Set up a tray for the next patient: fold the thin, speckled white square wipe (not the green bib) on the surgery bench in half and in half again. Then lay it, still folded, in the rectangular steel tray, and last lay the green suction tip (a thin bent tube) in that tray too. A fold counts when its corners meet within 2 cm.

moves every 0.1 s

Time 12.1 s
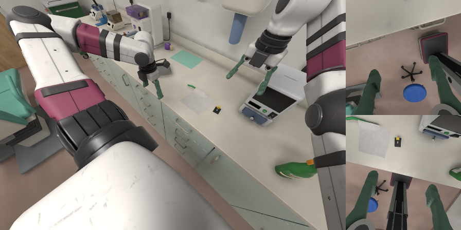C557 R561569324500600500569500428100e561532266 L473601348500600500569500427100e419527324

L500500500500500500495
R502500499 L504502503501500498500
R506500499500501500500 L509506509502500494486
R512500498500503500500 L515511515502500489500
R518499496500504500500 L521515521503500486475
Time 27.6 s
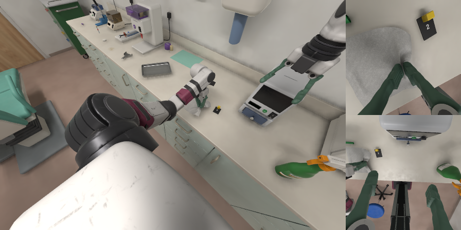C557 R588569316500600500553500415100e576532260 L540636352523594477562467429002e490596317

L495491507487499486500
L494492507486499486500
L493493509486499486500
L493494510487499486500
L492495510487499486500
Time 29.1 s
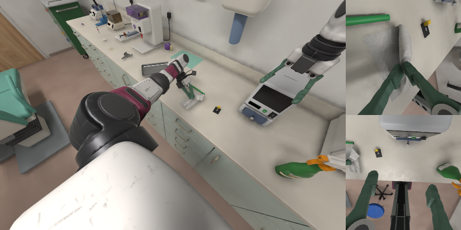C557 R588569316500600500553500415100e576532260 L528634366550573453547432444001e484576335

L497508504504501503500e513488502
L498508503504500504500e511491501
L499508502504500503500e511492501
L499505501502500502500e507495500
Le502499500
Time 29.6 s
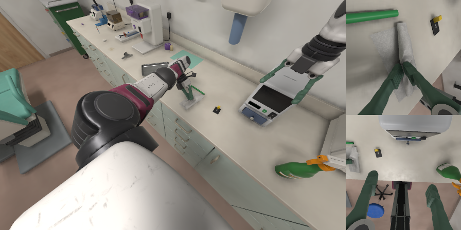C557 R588569316500600500553500415100e575532260 L527638368545578457550438440001e490571335

hold
hold
hold
hold
hold
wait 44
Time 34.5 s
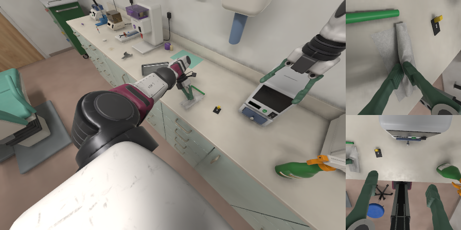C557 R588569316500600500553500415100e576532260 L527638368545578457551438440002e490571335

hold
hold
hold
hold
hold
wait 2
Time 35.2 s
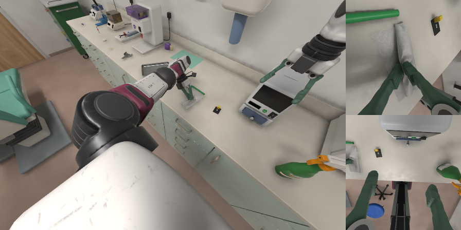C557 R588569316500600500553500415100e576532260 L527638368545578457551438440002e490571335

hold
hold
hold
hold
hold
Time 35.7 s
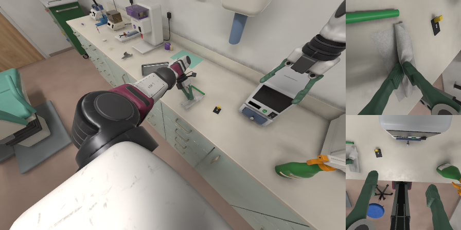C557 R588569316500600500553500415100e576532260 L527638368545578457551438440002e490571335

hold
hold
hold
hold
hold
hold
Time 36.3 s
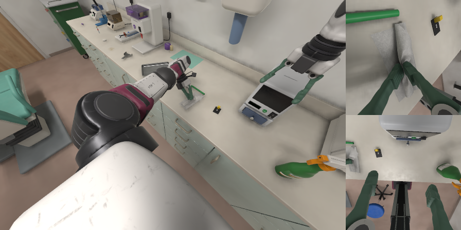C557 R588569316500600500553500415100e576532260 L527638368545578457551438440002e490571335

hold
hold
hold
hold
hold
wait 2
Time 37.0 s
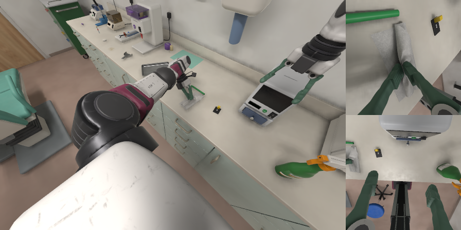C557 R588569316500600500553500415100e576532260 L527638368545578457551438440002e490571335

hold
hold
hold
hold
hold
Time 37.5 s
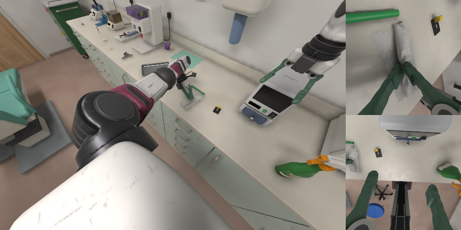C557 R588569316500600500553500415100e576532260 L527638368545578457551438440002e490571335

hold
hold
hold
hold
hold
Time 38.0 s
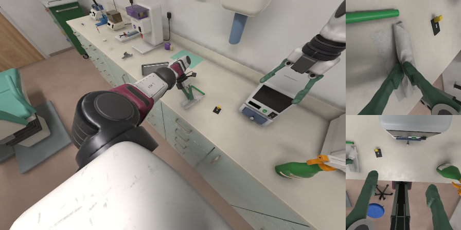C557 R588569316500600500553500415100e576532260 L527638368545578457551438440002e490571335

hold
hold
hold
hold
hold
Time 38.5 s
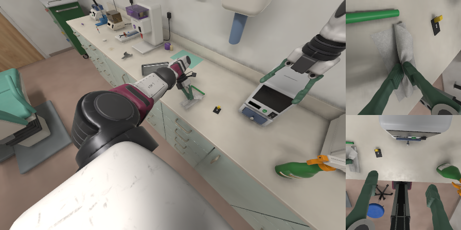C557 R588569316500600500553500415100e576532260 L527638368545578457551438440002e490571335

hold
hold
L502500500e491513496
L502500498500500500514e482525494
L501499497e485519495
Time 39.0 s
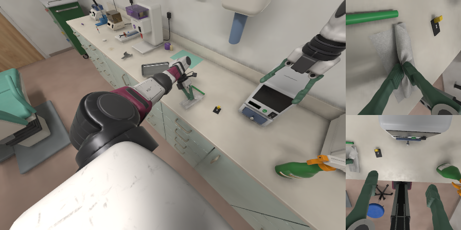C557 R588569316500600500553500415100e575532260 L528638367544579457551439440002e486576334

L500497498e492509497
L500497499
L500497499
L500498500
L500498501
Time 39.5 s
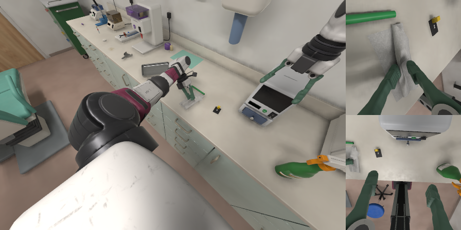C557 R588569316500600500553500415100e576532260 L528637367545578457551438440016e483579333

L498489503503500501500
L496480504506500503500
L498480501509499506500
L502485498513498508500
L505491496515498508500
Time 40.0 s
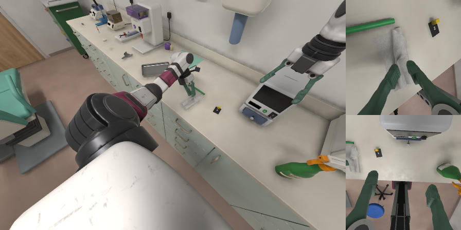C557 R588569316500600500553500415100e576532260 L528629368537589473557456431016e476586330

L507495496515498509500
L508498496514498509500
L507498497513498508500
L504498498510498506500
L502499498507499503500
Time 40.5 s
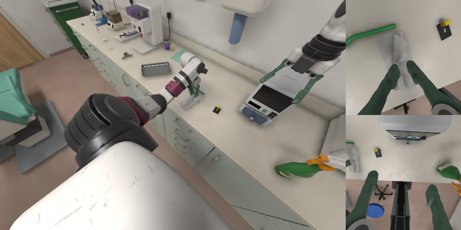C557 R588569316500600500553500415100e575532260 L530627366525597497565481426016e480594323

hold
L500500500
hold
hold
L501501499501503502484
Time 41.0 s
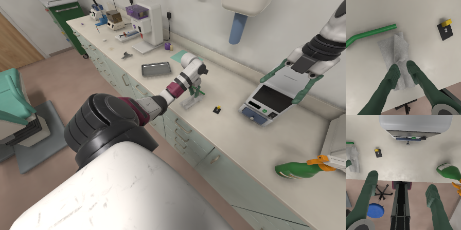C557 R588569316500600500553500415100e576532260 L531627366525597498565482426016e481595321

L501503499502506504500
L501506498503509506500
L502508498504512507500
L502508499505513508500
L502509499505514509500
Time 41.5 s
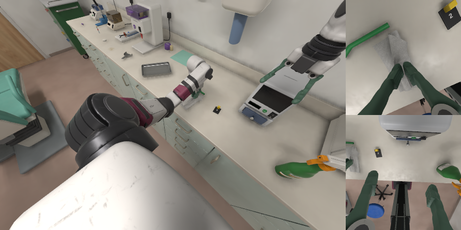C557 R588569316500600500553500415100e576532260 L532631366512599501548495413000e488595319

L503509498505515509500
L503509498505514509500
L502509499505513508500
L501508499504511506500
L500509499503507504500
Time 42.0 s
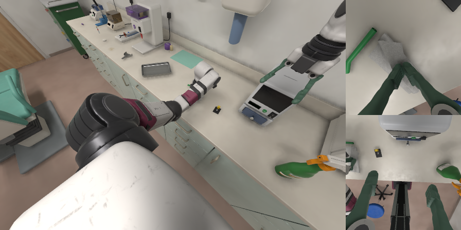C557 R588569316500600500553500415100e575532260 L533636365499600508526508404000e496595314

L500511499502503502500
L500511500502501501500
L500510499502500501500
L501506499
hold
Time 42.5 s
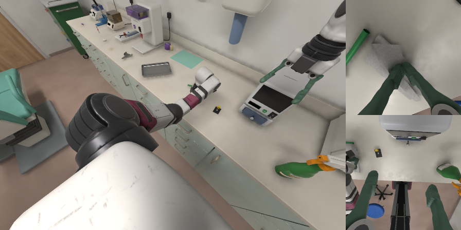C557 R588569316500600500553500415100e576532260 L533641365497599511524511404000e497596312

hold
hold
L500501501499500499510
L499501501497500499515
L499501503496500499500
L499500504497500499522
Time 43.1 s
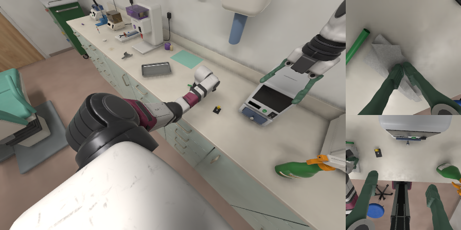C557 R588569316500600500553500415100e576532260 L533640366498600508524508403004e497595314

L499500504497500499500
L499501504498500500519
L499502504498500500500
L499503503
L499503503
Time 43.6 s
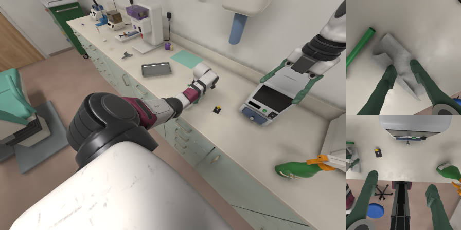C557 R588569316500600500553500415100e576532260 L532640368499600504524504403030e497592317

L499502503
hold
hold
L499502501500500500500
hold
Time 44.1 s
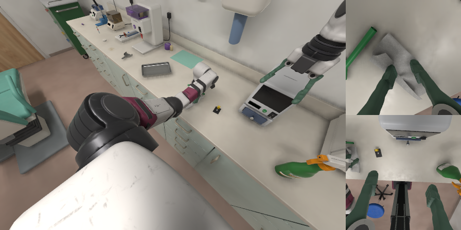C557 R588569316500600500553500415100e576532260 L532640368499600503524504403030e497592317

hold
L499502502499500500510
L499503503499500500519
L499502504
L498502505499500500529
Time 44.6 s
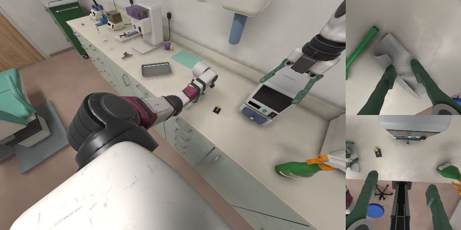C557 R588569316500600500553500415100e576532260 L532640370499600502524502403034e497591319

L498503506
L498503506500500500531
L498503505
L498504505
L499504505
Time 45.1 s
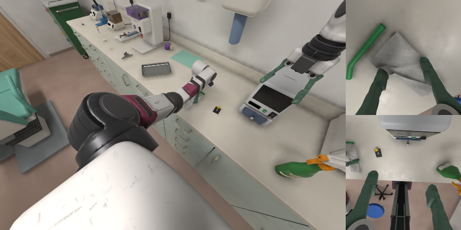C557 R588569316500600500553500415100e576532260 L531640373500600502524502403069e497589321

hold
L499503502500500500500
L499503502
hold
hold
hold
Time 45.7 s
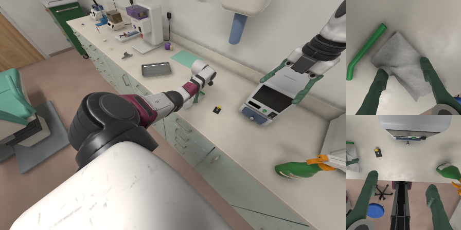C557 R588569316500600500553500415100e576532260 L531640373500600501524501403069e498587321

L500492501
L499481501501498500493
L498480499501492499495
L496485495501486498489
L496489493501483498500
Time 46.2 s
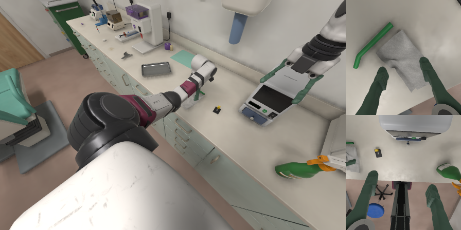C557 R588569316500600500553500415100e575532260 L530632372501600503535502406065e495589321

L496493493501483498487
L497495494501483498500
L497496495501482498489
L497496495501482498500
L496496494501483498493
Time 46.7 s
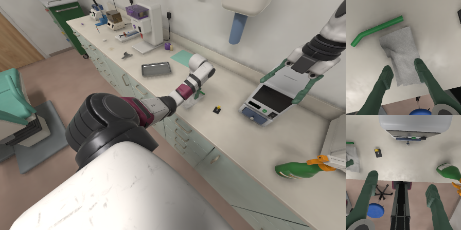C557 R588569316500600500553500415100e576532260 L528629369504600506562502422046e490594319

L496495494501483498500
L496496494501483498494
L496496494501483498500
L496496494501483498495
L497497496501486498500
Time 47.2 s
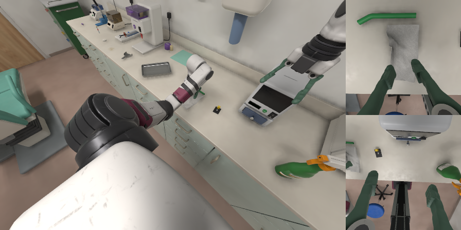C557 R588569316500600500553500415100e576532260 L526627365506599511586500449032e487598316

L498499498500492499500
hold
L500500501500500500500
hold
hold
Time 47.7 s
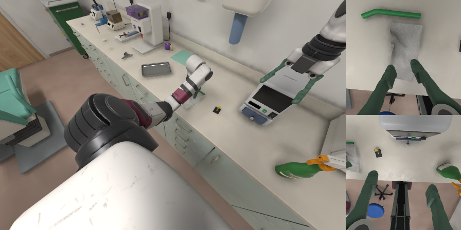C557 R588569316500600500553500415100e576532260 L525627365506599511590500456032e487598316

L499501500499503500497
L498502502498506500494
L496504504496510499500
L495505505495514499491
L494507506495515499500
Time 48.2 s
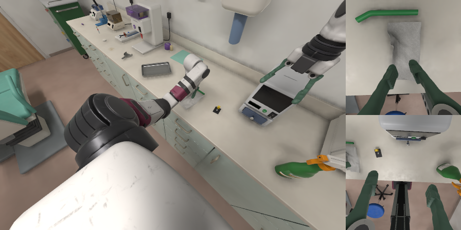C557 R588569316500600500553500415100e576532260 L524628367508600505582496443023e484596319

L493507506495516499497
L493506505494516499500
L494506505494516499500
L495507505495515500500
L496509504496512500500
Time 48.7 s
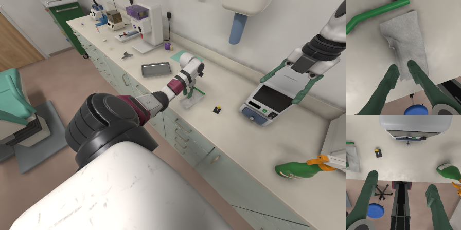C557 R588569316500600500553500415100e576532260 L521633370508599491561488422020e483591324

L498510503498507500500
L499512501500503500497
L500512499
L500511499
L500507499
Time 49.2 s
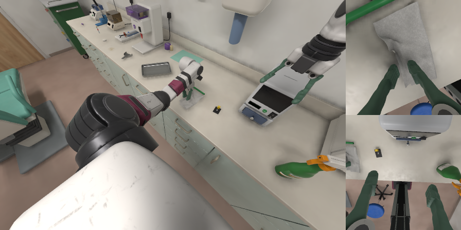C557 R588569316500600500553500415100e576532260 L520638371508599489555486418020e484591324

hold
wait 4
L500500499500500500483
hold
L499501499
hold
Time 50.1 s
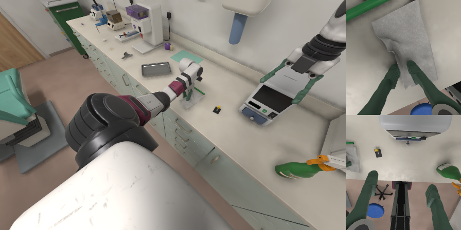C557 R588569316500600500553500415100e576532260 L520640370507599489555487418017e484592324

L499501500
L499501500
L499501499
L499500499
L499500499
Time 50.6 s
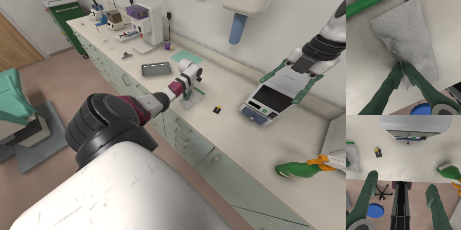C557 R588569316500600500553500415100e576532260 L519640370508599489555487418001e483592323

L499500499499500499500
L499498498497499498500
L500496497495499497500
L500495495492498494500
L500495494490498492500
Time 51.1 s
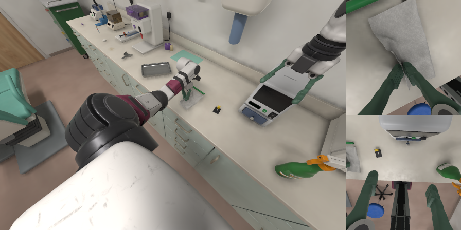C557 R588569316500600500553500415100e575532260 L519639369513597481556477420001e481591325

L500498493489498492500
L500501494490497492500
L500502496492498494500
L500502496495499497500
L500500498498500498500
